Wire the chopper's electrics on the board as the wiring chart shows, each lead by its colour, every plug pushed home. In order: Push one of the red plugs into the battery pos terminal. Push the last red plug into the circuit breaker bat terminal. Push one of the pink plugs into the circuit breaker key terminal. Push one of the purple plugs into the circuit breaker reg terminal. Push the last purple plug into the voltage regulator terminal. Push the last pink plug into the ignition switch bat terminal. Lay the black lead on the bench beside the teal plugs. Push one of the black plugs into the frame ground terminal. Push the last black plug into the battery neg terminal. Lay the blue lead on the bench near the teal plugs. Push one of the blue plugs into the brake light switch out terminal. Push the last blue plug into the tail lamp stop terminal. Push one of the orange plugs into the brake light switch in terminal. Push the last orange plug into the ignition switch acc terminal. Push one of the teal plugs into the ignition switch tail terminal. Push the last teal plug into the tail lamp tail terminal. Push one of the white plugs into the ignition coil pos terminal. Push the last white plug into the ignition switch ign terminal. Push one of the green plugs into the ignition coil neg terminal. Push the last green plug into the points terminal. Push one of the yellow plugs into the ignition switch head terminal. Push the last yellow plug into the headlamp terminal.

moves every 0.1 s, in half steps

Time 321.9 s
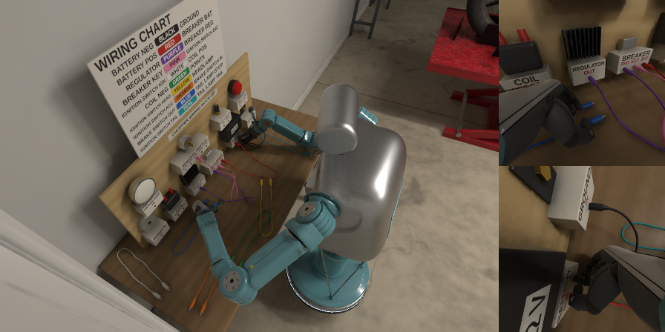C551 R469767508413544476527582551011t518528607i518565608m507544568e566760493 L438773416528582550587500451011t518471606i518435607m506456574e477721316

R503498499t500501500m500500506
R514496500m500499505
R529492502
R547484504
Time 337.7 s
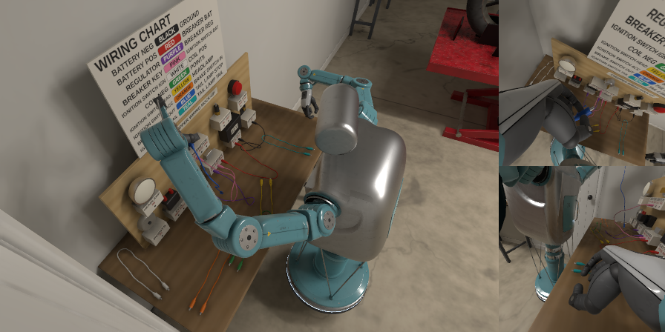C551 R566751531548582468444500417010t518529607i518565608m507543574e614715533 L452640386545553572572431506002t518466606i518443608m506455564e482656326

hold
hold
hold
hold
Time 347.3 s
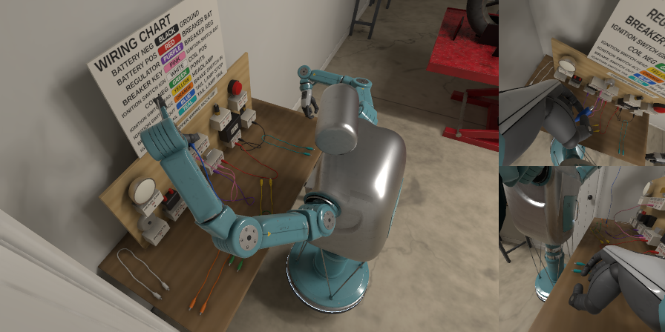C551 R566751531548582468444500417010t518529607i518565608m507543574e614715533 L452640386545553572572431506002t518466606i518443608m506455564e482656326

hold
hold
hold
hold
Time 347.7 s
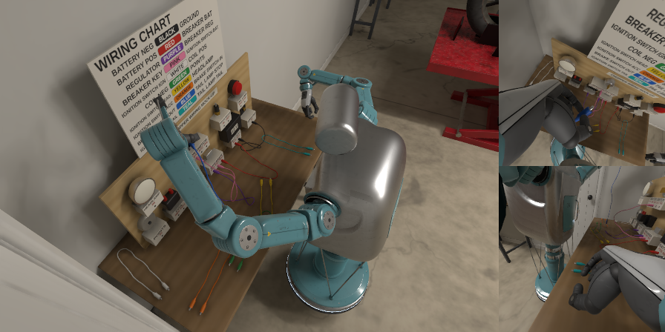C551 R566751531548582468444500417010t518529607i518565608m507543574e614715533 L452640386545553572572431506002t518466606i518443608m506455564e482656326

hold
hold
hold
hold
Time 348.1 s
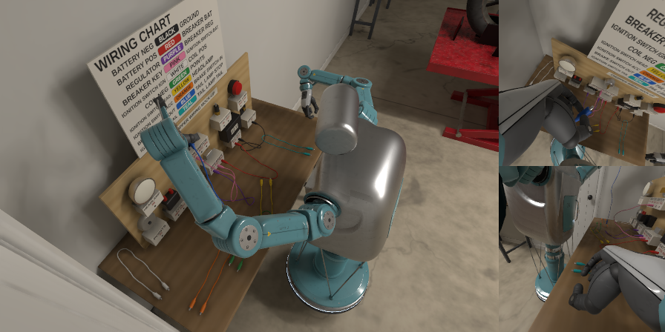C551 R566751531548582468444500417010t518529607i518565608m507543574e614715533 L452640386545553572572431506002t518466606i518443608m506455564e482656326

hold
hold
hold
hold
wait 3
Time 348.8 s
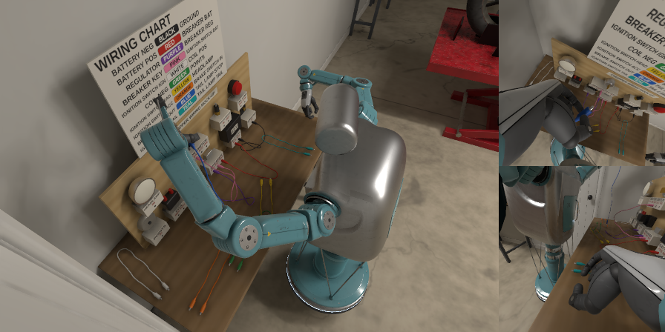C551 R566751531548582468444500417010t518529607i518565608m507543574e614715533 L452640386545553572572431506002t518466606i518443608m506455564e482656326

hold
hold
hold
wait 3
L504496500501500498500t501497499m500500501
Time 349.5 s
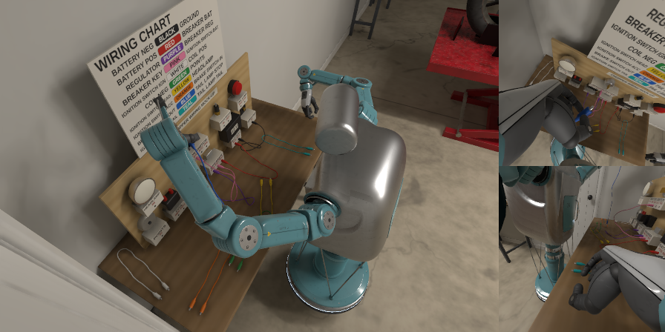C551 R566751531548582468444500417010t518529607i518565608m507543574e614715533 L452640386545552572572431506002t518466606i518443608m506455564e482656326

L509492501
L514488504504502498500m500500499
L518484504507502497500i501504499m500500499
L521480504509500496500
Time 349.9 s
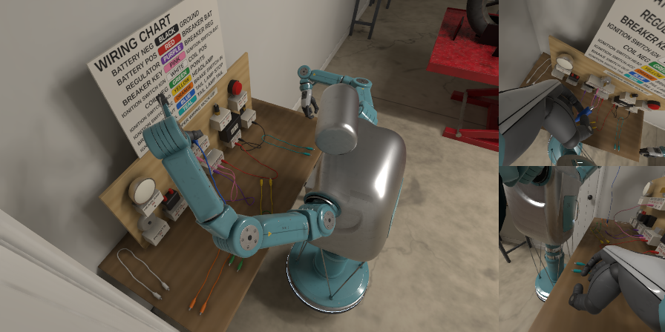C551 R566751531548582468444500417010t518529607i518565608m507543574e614715533 L455637387546549574570429503002t519466606i519443608m506455564e483655326

L526476504512500496500
L532474508513500494500
L535470512515500495500
L541466514518500494500
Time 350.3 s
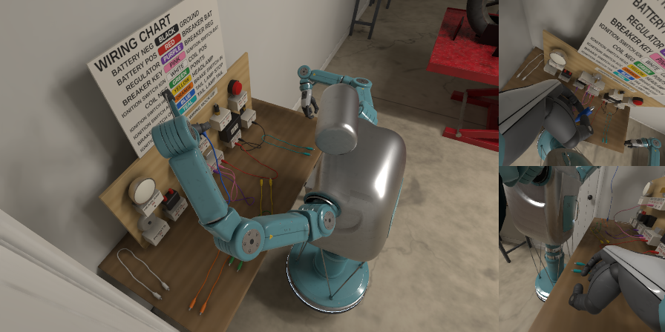C551 R566751531548582468444500417010t518529607i518565608m507543574e614715533 L461631389547541578568427497002t519466606i519443608m506455564e484655324

L549468516519502493500
L553470524522502490500
L553472536524502491500e505508480
L552480553518504497500t500495498i500504497
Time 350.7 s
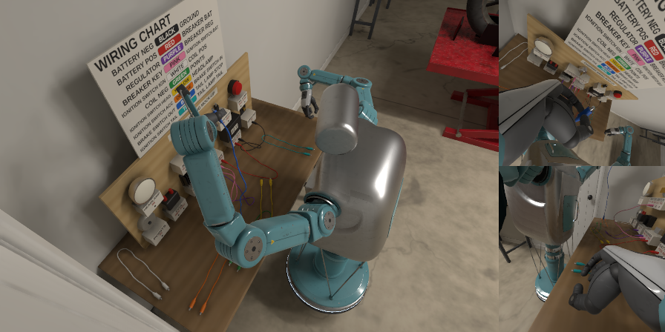C551 R566751531548582468444500417010t518529607i518565608m507543574e614714533 L473624396550524583564425483002t519466606i519443608m506455564e484656321

L552488568512508503500i501505497m500500499e488500519
L547494579505512508500i501504498
L541496582501514510500t501496499
L541494585498514511500i500504498
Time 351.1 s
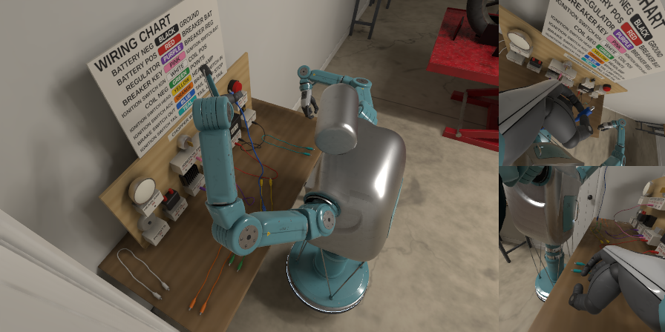C551 R566751531548582468444500417010t518529607i518565608m507543574e614715533 L483622412556525579566429475001t518466606i519443608m507455563e482654328

L541494585498514511500
L539494585498514511500
L537494584498512511500e506470558
L537496584498512511500
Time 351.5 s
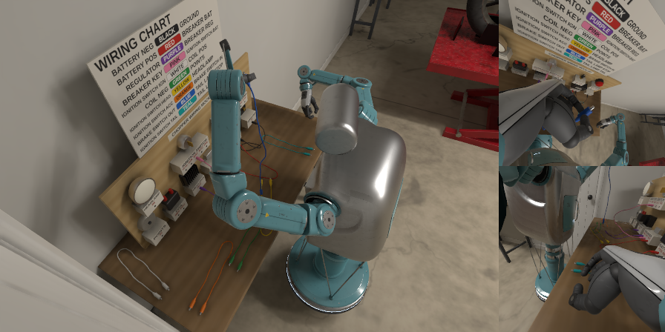C551 R566751531548582468444500417010t518529607i518565608m507543574e614714533 L492621430561531573569434470001t519466607i518443608m507455563e482648341

L538496583498512511500
L537498584499512509500
L536498586501512510500e520478567
L535500588505508508500t500496498
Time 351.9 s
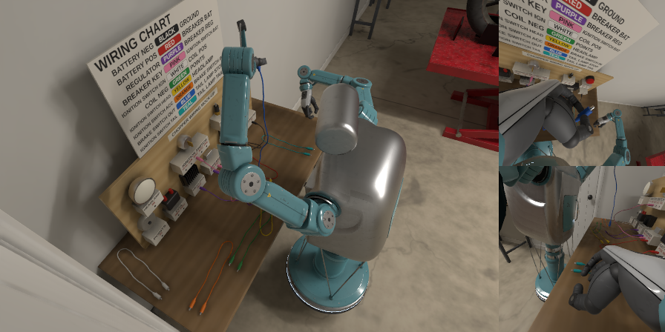C551 R566751531548582468444500417010t518529607i518565608m507543574e614714533 L500621448565536567571439464001t519466607i518443608m507455563e485643355

L536502590508504503500
L532508588509504501500t500495497i501505497
L528514583510504499500t501494497i501506496
L525518581510504499500t501493497
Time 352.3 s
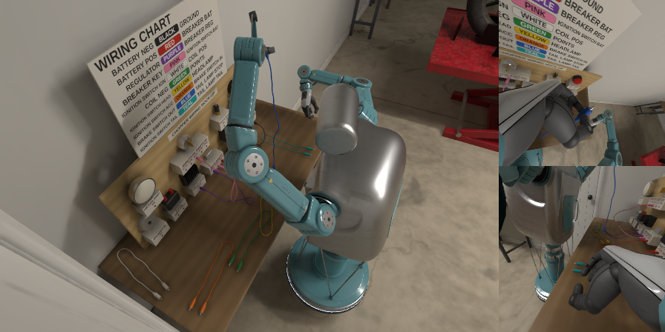C551 R566751531548582468444500417010t518529607i518565608m507543574e614715533 L507623467567533566570442458001t519465606i518443608m507455563e488642368

L520522581509502501500i502508496e510504549
L516526581509502501500t501492496i502508495
L513528577507502500500
L511526570507502500500
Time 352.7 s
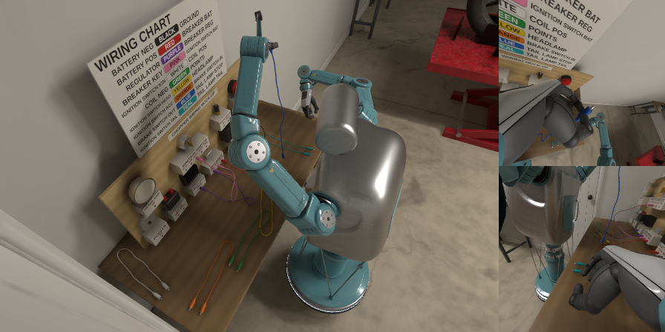C551 R566751531548582468444500417010t518529607i518565608m507543574e614715533 L510628483568530567569444454001t519465606i519444608m507455563e490644379

L509524565507502500500t500495498i500506497
L507520556506502501500t500497499i500504498
L506520551504502500500e512508533
L505516545504500500500
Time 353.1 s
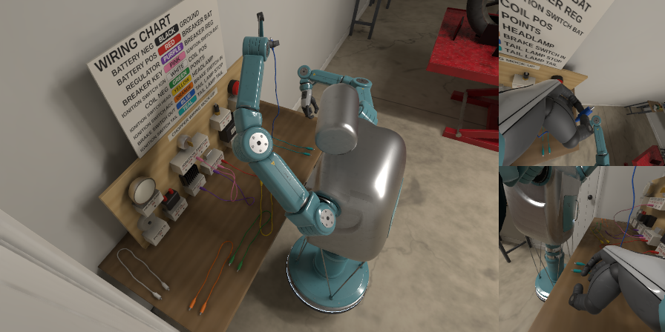C551 R566751531548582468444500417010t518529607i518565608m507543574e614714533 L512633495569527567568447450001t519466606i519443608m507455563e492646388

L505514538504500500500e517500522
L504512531
L503508525503500499500e513498513
L503506518
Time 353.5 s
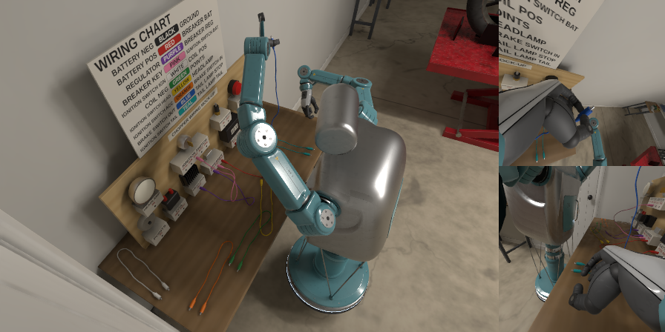C551 R566751531548582468444500417010t518529607i518565608m507543574e614714533 L513635502570526567568448449001t519466606i519443608m507455563e495647393

L500504512
L499502506502500501500
hold
hold
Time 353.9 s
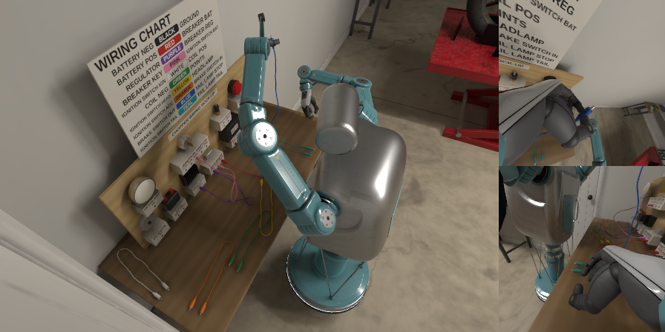C551 R566751531548582468444500417010t518529607i518565608m507543574e614714533 L513635503570526567568448449001t519466606i519443608m507455563e495647394

hold
L500500500
hold
hold
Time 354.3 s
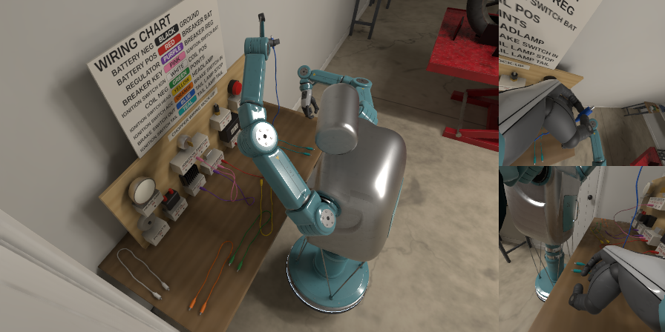C551 R566751531548582468444500417010t518529607i518565608m507543574e614714533 L513635503570526567568448449001t519466606i519443608m507455563e495647394

hold
hold
L498506496498504503500e499498497
L494514491497508508500
